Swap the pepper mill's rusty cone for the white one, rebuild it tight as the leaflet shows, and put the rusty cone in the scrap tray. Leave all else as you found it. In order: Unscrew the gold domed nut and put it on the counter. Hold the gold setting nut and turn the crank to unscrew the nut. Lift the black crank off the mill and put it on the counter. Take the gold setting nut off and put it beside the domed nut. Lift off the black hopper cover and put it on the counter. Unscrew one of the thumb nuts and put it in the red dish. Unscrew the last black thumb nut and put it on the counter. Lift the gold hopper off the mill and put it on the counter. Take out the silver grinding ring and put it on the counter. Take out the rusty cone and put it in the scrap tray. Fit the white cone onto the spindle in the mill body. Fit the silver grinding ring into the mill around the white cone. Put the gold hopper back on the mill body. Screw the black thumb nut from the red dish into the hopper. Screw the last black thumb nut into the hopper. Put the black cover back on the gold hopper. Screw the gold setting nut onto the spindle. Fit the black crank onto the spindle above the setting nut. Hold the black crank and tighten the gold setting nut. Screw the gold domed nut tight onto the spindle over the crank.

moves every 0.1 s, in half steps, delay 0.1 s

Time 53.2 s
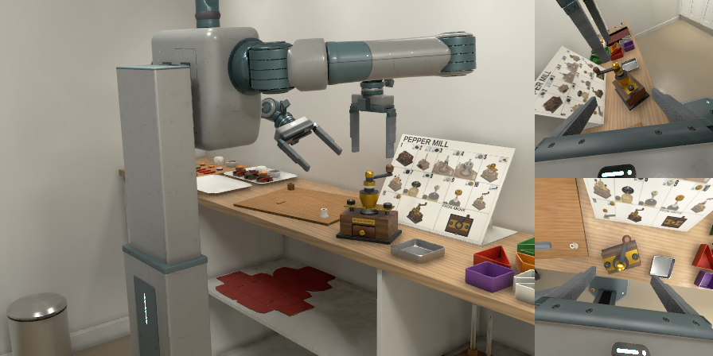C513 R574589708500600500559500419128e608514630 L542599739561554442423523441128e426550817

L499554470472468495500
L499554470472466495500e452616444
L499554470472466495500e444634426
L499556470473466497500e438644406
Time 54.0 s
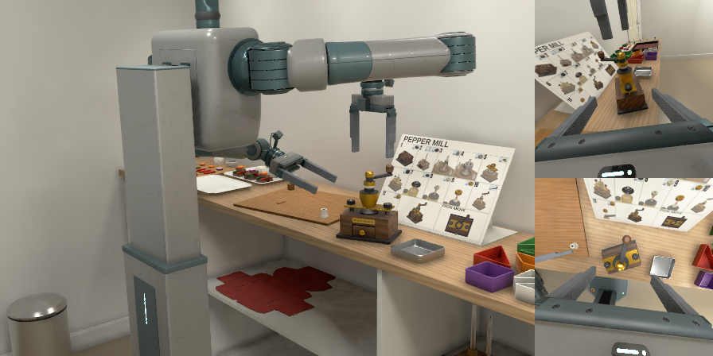C513 R574588708500600500559500419128e608515630 L542616731580537452447504415128e411585797

L512558481e492564433
L514556480e503554445
L516554479e507548448
L513554479e508544449
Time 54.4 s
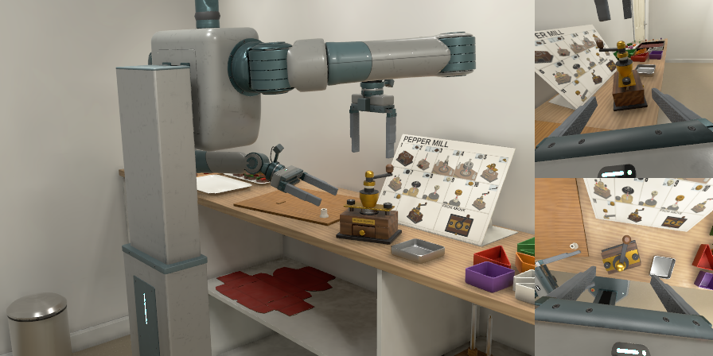C513 R574589708500600500559500419128e608515630 L543625728583534456453500412128e407597785

L513554479e511542450
L513552479e510538453
L509538483e510528465
Le507516480
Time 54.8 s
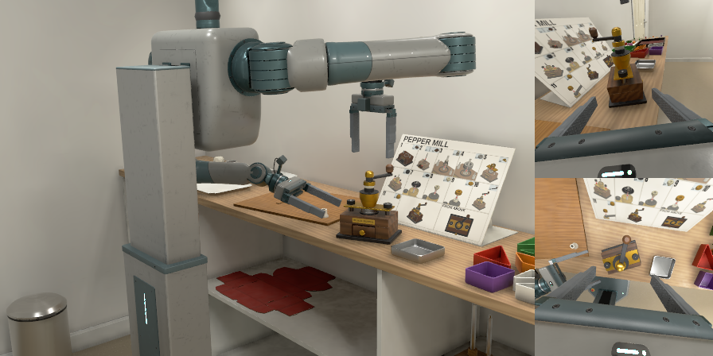C513 R574589708500600500559500419128e608515630 L546635724583534456453501412128e408603777

hold
hold
hold
hold
hold
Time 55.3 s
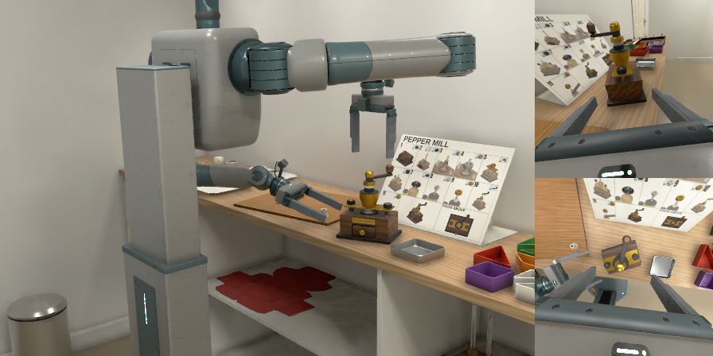C513 R574589708500600500559500419128e608515630 L547637724583534456453501412128e408605775

hold
R496496498 L498496497
hold
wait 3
R499502498500516500491 L505498493496502493500
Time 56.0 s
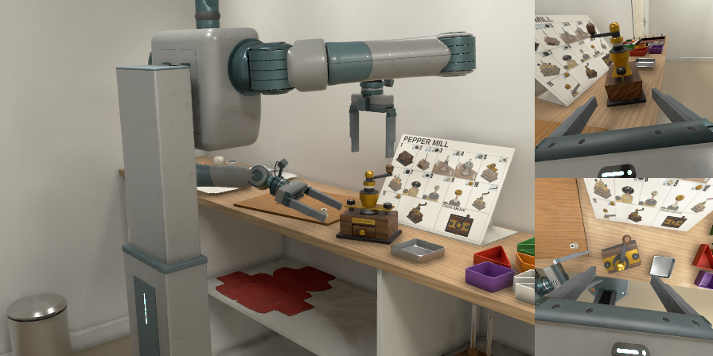C513 R573588708500600500559500419128e608515630 L546636723583534456453501412128e408605774

R497504499500534500482e501498502 L514496488492502486500
R498508501500546500500 L520494482489504481500e545468555
R497508502500552500491 L522496485488500479500e565452574
R497510502500550500500 L523498484489500481500e589440592
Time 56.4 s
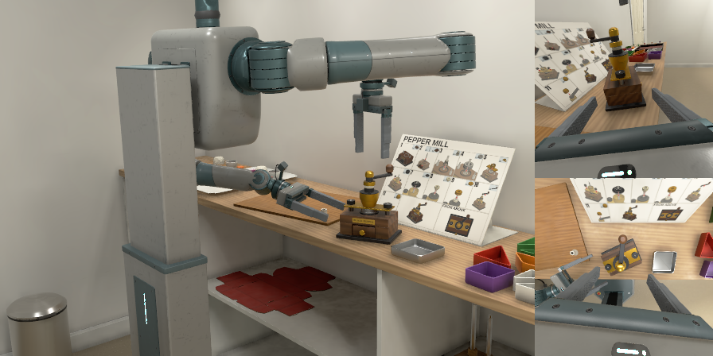C513 R573589708500600500545500411101e608514630 L549636721585526454452500412128e411603778

R496508500500548500500 L520498491490498483500e608420602
R496510500500546500491 L515502498493498483500e612422588
R496510500500548500500 L514502501493500483500e598440559
R494510501500550500492 L515500494494502485500
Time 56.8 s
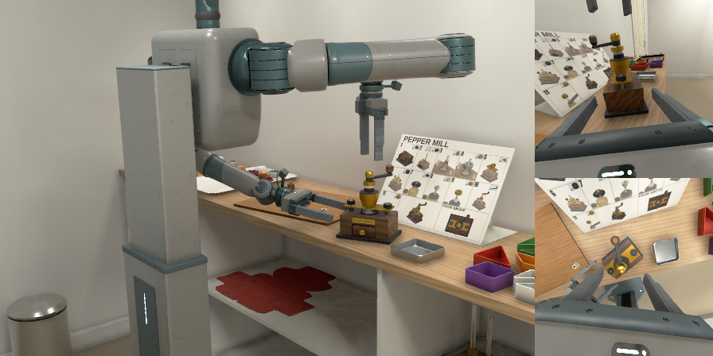C513 R573591708500600500520500402092e608515631 L552636720587515454453500412128e425593791

R494510501502552499500 L522498485
R495510503502554499491 L526500481497502495500
R497510502500554500500 L529504482
R497510502500554500491 L531504482
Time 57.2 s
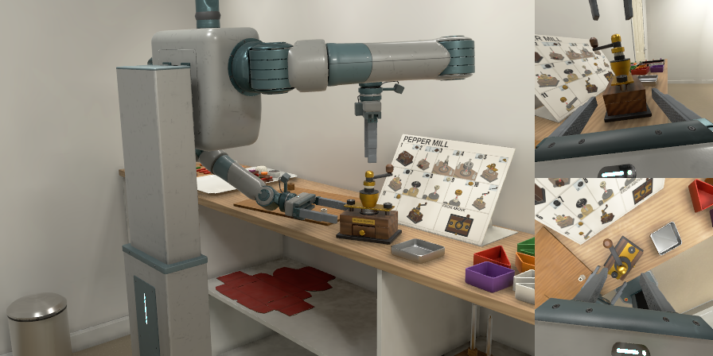C513 R573593709500600500491500400075e608517632 L556637718588509452452500412128e435590794

R497510502500554500500e499504507 L530504483
R495510503500554500491 L530502483
R495510503500554500500 L530502481
R494510501500554500491 L525502483
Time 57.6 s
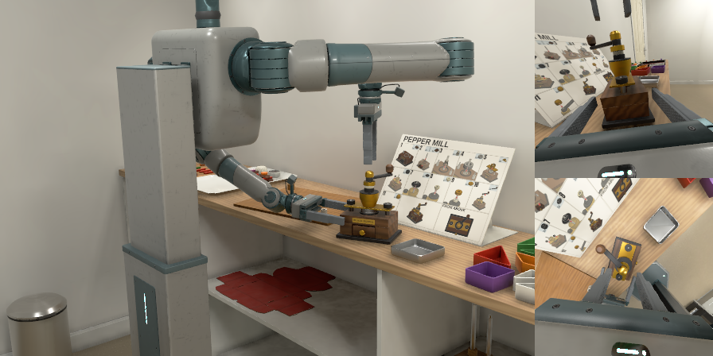C513 R572595709500600500463500407057e607518633 L561637716587509452452500412128e439592792

R496512500502554499500
R496510500502544499500
R496506500500528500500
R497500499500514500500
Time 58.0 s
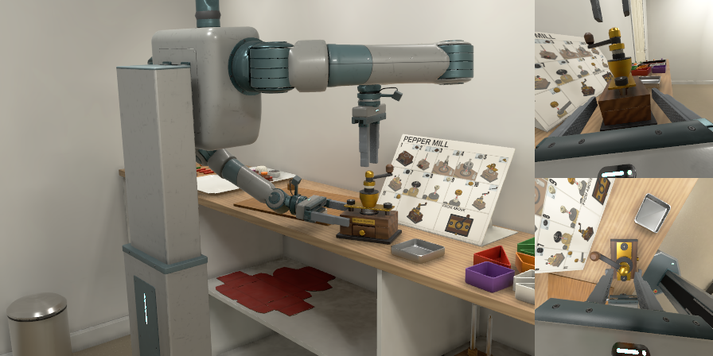C513 R572597709500600500439500421048e607519633 L564638714587509452452500412128e442593790

hold
hold
hold
hold
R499508498500500500497 L498498497500500500488
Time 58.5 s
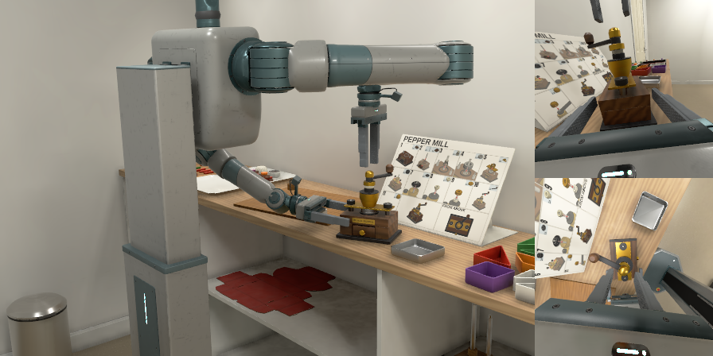C513 R572597710500600500436500423048e607520633 L563638714587509452452500412128e442593790

R499516498500500500494 L498498497500500500476
R499524498
R500526500500500500497 L496496498500500500494
R500528500
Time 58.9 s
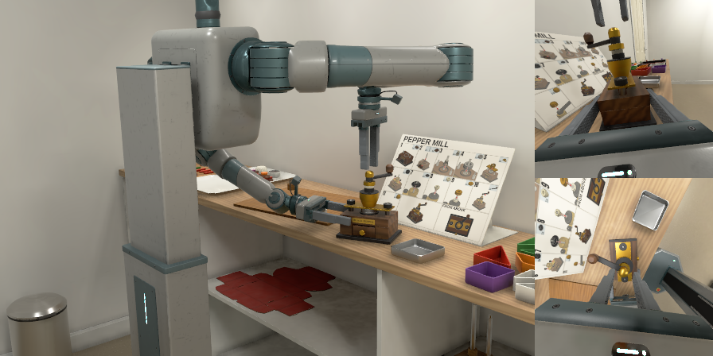C513 R572599709500600500436500423042e607521633 L563638714587509452452500412104e442594790

R500528500500500500497 L497496499500500500490
R497526499 L497496499500500500490
R497524499 L497496499500500500490
R497518499
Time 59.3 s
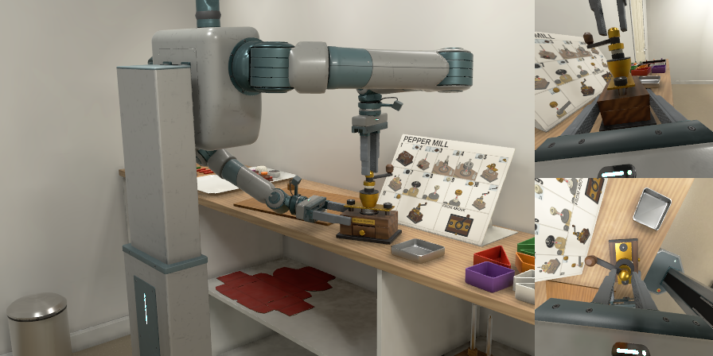C513 R572604710500600500436500423036e607524633 L563638714587509452452500412100e442594790

hold
hold
hold
hold
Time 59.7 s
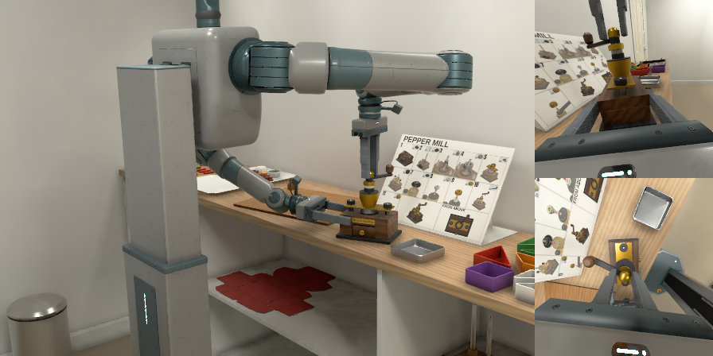C513 R572606710500600500436500423036e607526634 L563638714587509452452500412100e442593790

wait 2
R497498499500500500490
R497498499500500500474
hold
R499498498
R499498498 L497496499499500498500
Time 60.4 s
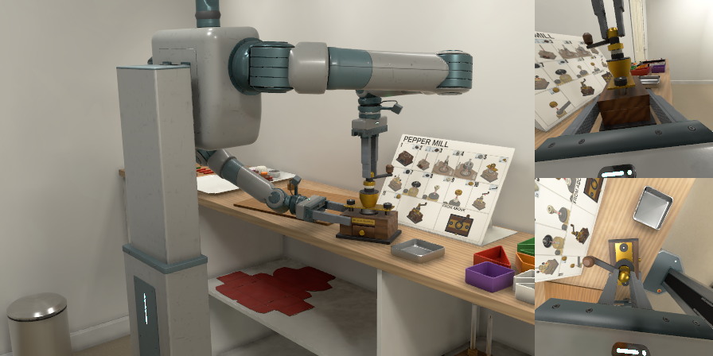C513 R572606710500600500436500423024e607526634 L563638714587509452452500412100e442594790

hold
hold
hold
hold
